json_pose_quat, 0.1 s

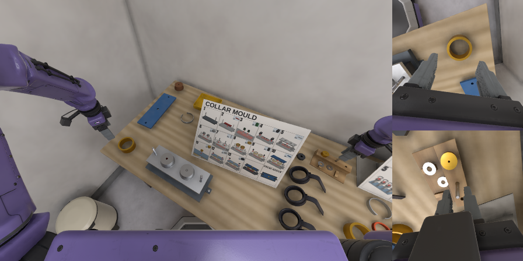R 426 -676 888, 0 0 -100, 70 -72 0, 24. L 500 379 981, 0 1 -100, 86 51 0, 69. Base. Head 0 55. Camera 122 0 1518, 57 0 -82, 0 -100 0
{"right": {"position": [0.426, -0.676, 0.888], "rotation": [0.002, 0.926, 0.377, -0.001], "gripper": 0.024}, "left": {"position": [0.500, 0.379, 0.981], "rotation": [0.002, -0.493, -0.870, -0.004], "gripper": 0.069}, "base": [0.000, 0.000, 0.000], "head": [0.000, 0.959]}

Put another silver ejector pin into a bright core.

{"right": {"position": [0.426, -0.676, 0.887], "rotation": [0.000, 0.926, 0.377, 0.000]}}
